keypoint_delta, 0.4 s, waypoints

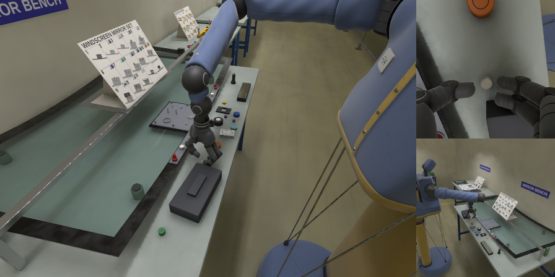R -22 674 689, 0 100 0, 81 0 -59, 31, tips 0 -28 158, 15 26 160, -15 26 160. Base. Camera 701, 0 63 78, 100 0 0

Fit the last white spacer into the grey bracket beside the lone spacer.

R501521502494500500502499495t500500501i500499500m500500500 B500500500
